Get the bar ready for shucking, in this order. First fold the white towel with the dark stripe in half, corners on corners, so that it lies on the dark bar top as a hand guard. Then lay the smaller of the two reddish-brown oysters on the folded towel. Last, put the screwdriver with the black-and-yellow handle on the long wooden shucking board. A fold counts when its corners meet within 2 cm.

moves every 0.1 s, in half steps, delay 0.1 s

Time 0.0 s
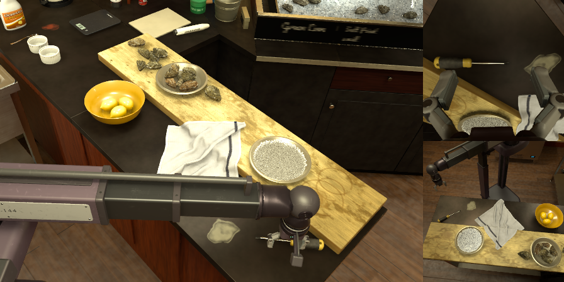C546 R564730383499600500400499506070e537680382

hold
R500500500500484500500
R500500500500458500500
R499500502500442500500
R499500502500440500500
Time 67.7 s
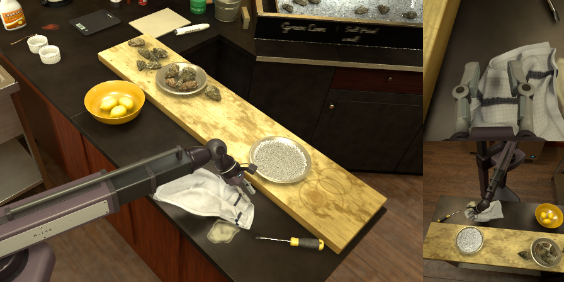C546 R549769450561570464448501415028e497733454

R488532506517516524503
R488528506515514523495
R493522502513510518500
R500516500511506514500
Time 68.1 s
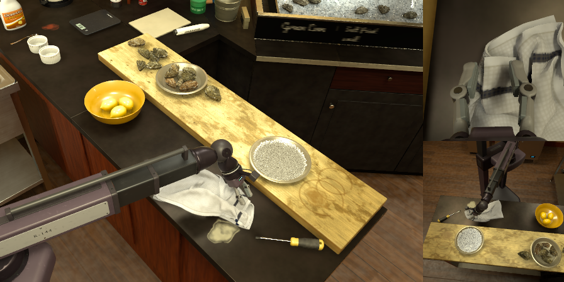C546 R546774451546582467439502421030e502733454

R503510500505502509500
R503504500503500505490
R502502501502500501491
R502500501500500500490
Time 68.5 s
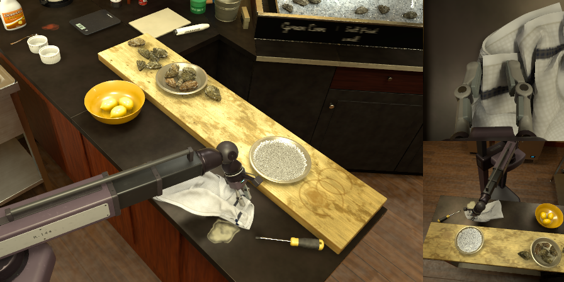C546 R547777452538588470437501423022e505733453

R502500504500500500492
R502500504500500500492
R503500503
R503500503
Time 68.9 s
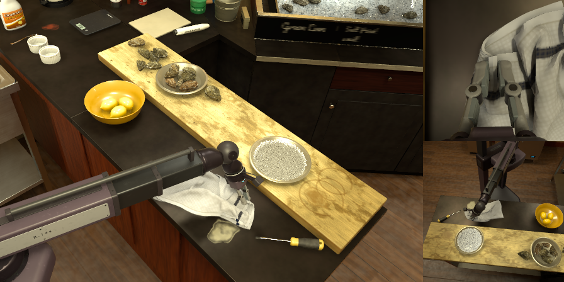C546 R547777452538588471437501423009e506733453

hold
R499498502498500499500
R499492502495500493500
R499484504490500487500
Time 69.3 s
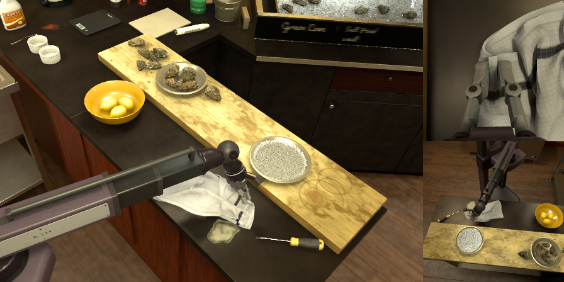C546 R547777452538587470437501423009e506733454

R501478506487500482500
R501476506485500480500
R500484503490500487500
R502494501
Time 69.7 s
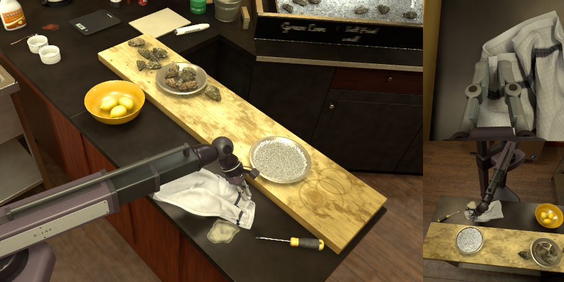C546 R547773453549579463437502422009e501733457

hold
hold
hold
R505494507497498495500
R510488513492496491500
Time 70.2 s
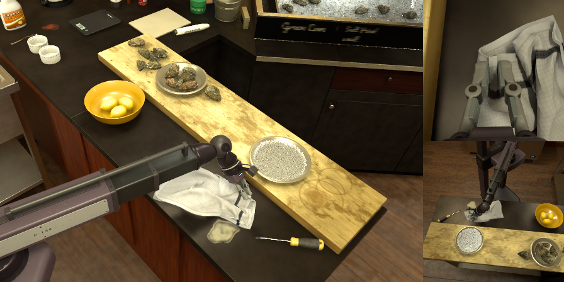C546 R548772453550577461437502422009e501733458

R515484520490496490500
R517482524492496488500
R521484528492496488500
R525486530493496489500
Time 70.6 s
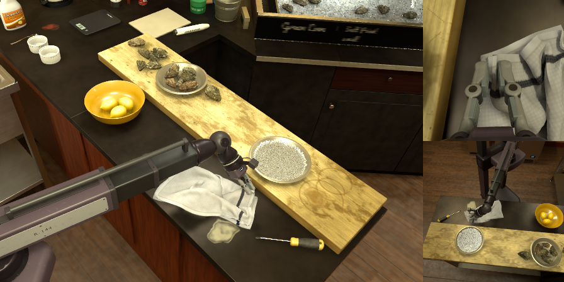C546 R551769457557571459439502420009e501733463

R525490530496494492500
R521492528498494496500
R513494516
R505498504498500499500
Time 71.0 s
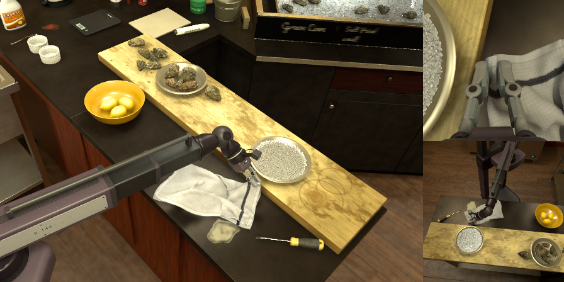C546 R556767464563566458443503418009e503733469

R500500500
hold
hold
R500512497507504508500
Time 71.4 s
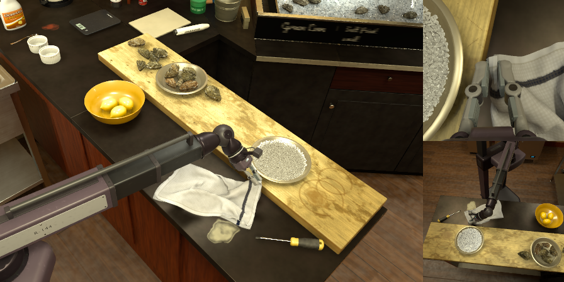C546 R556766464563565458443502418009e504733470

R502524494512508517500
R502532494515508523500
R499534494518508525500
R499530494517508524500
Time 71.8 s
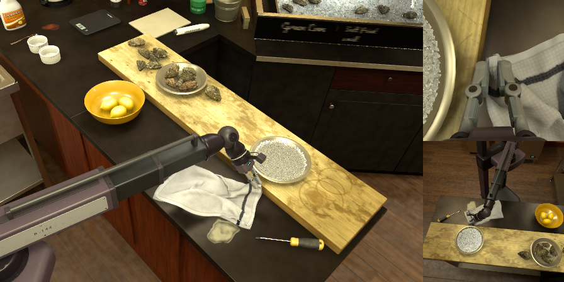C546 R557771463554575461439502421009e508733468

R502526494516506521500
R501520496513502518500
R500514497511500514507
R498508499507500508500
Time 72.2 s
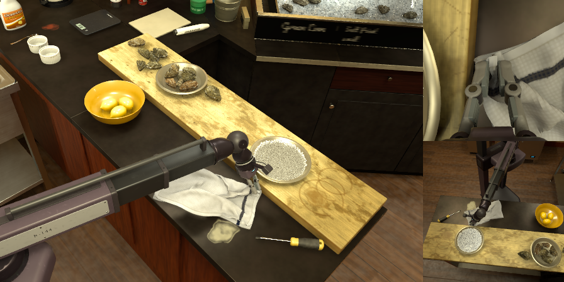C546 R557776462539586468435501424009e515733464

R496504499503500503514
R494500498
R494498495498500499503
R495492496495500493500
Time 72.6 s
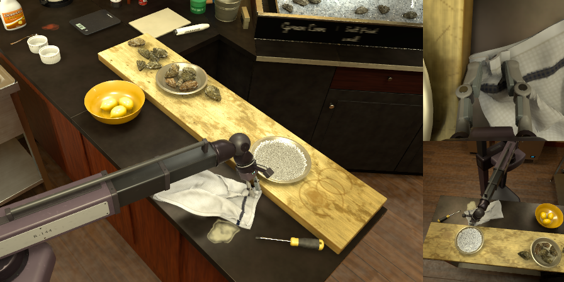C546 R556777462536589471435502424023e516733462

R498486499490500487500
R498478499485498483500
R498474493482496478500
R494470479483492476500
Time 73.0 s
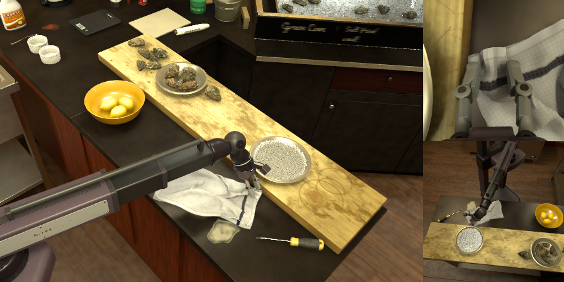C546 R555775461544583466436502423025e512733464

R486470463485488477500
R476476437490482484500
R468486415493478492500
R466496405498478499500
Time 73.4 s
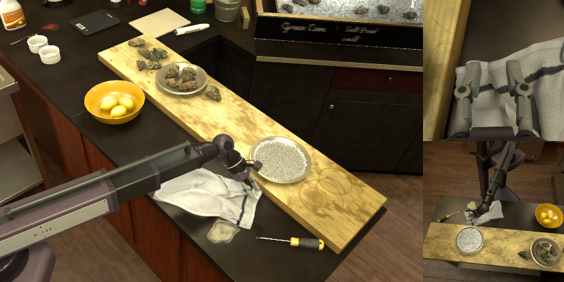C546 R552769453559571462444503417025e501733457

R468502412503478503500
R477506430503482505500
R486508453502486507500
R495508478
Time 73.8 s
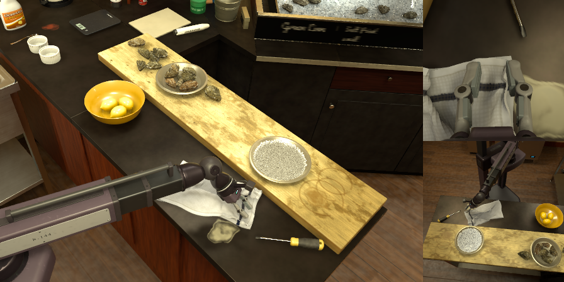C546 R545769434564572472458503409025e491733435

hold
R500500500500500500500
hold
R502502501500500503488
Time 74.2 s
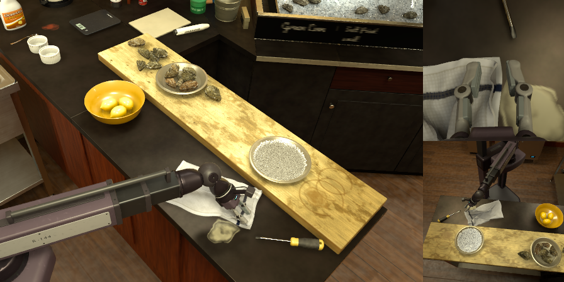C546 R545770431564573475461502408025e490733432

R508512506504500511500
R514524511508500522476
R514528511510500526500
R508526506511500527500
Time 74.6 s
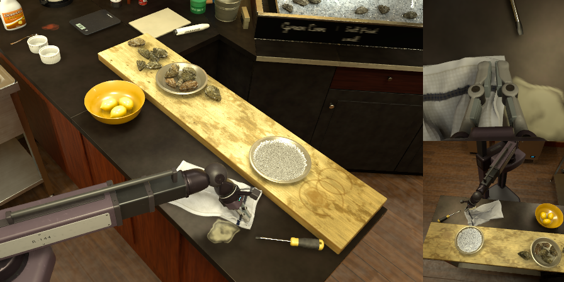C546 R547774433555580478461502408000e495733432

R501522498510500523500
R498518490506500521500
R496514486506500518500
R497510485507500516500
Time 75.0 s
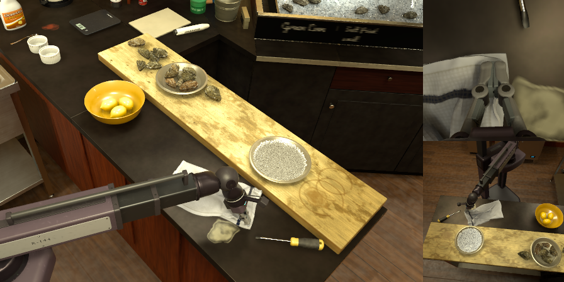C546 R547778432540590483460501408000e503733430

R499508486506500515500
R499508486504500511500
R498506493502500507500
R500502497
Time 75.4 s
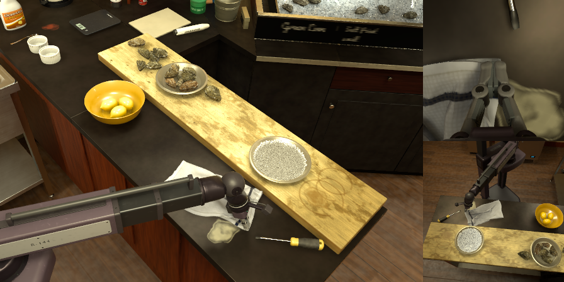C546 R546780429532594487460501408000e507733426

R500494500496500492500
R497484500492500478514
R496476502488500470512
R496470505487500469528
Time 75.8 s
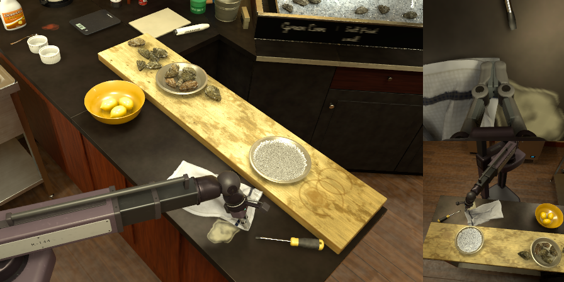C546 R546778429541590484460501408000e503733426

R499466507488500467500
R500466510488500467500
R499478507492500481500
R500492503498500493500
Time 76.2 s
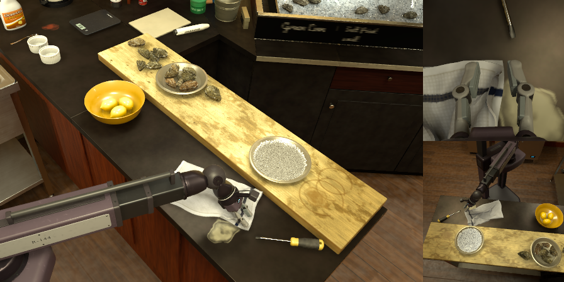C546 R546772430560576476461502408028e493733430

R503498500
hold
hold
R500492500e500492500
R500478500e500478500
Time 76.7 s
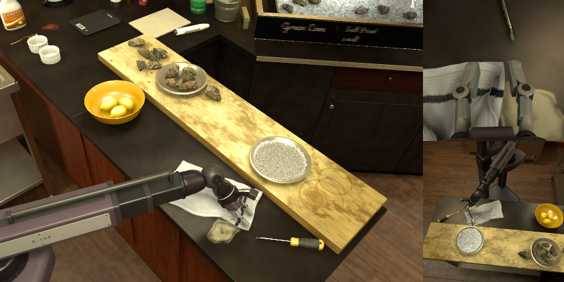C546 R546771430561575476461502408028e493733431

R499464502e500464500
R499452502e496458502
R500442500e493456502
R500444500e496456502
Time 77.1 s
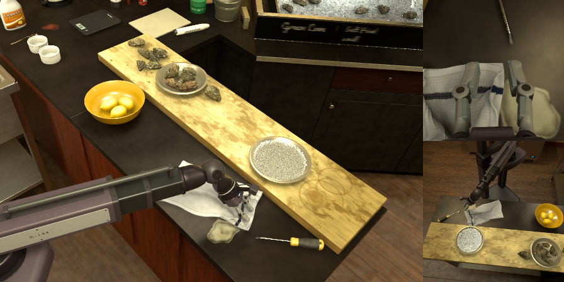C546 R546764430562575476461502408028e492726431

R500446500e497456500
R500448500e500456500
R500448500e500458500
R500448500e500456500
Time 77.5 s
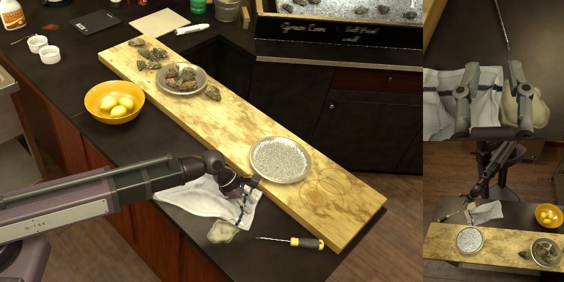C546 R546753430563574475461503408028e492716431

R500450500e500456500
R500456500e503456500
R500470500e506466499
Re503484500
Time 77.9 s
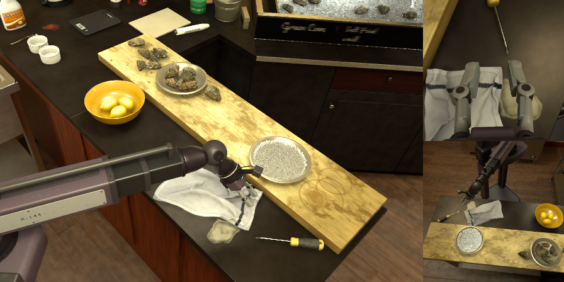C546 R546744430562575476461502408028e492706431

hold
hold
hold
R499498504500500500504
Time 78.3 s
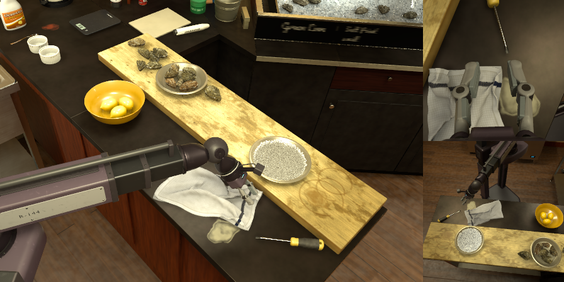C546 R546742430561575476461502408028e492704431

R492500519500498500500
R484502539500496503500
R475502562500492503500
R470502579502490504500
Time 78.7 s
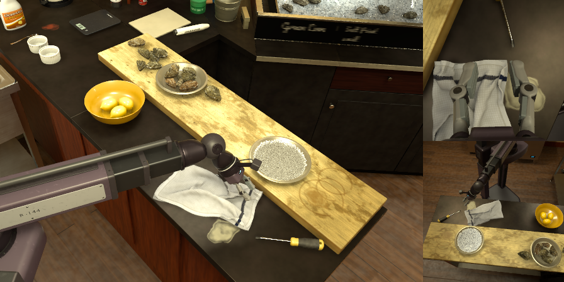C546 R543743436561576477463502407032e491704434

R467504582502492504500
R469504583502492504500
R469506586502490504506
R468504587502490504504
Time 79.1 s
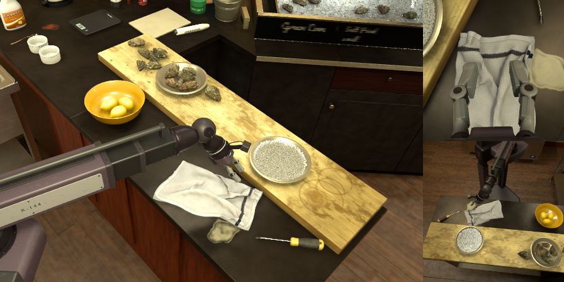C546 R536743455560578482469502405032e486704447

R465504585501492506500
R462506585501494506500
R464506586502496504500
R464506586503498505503
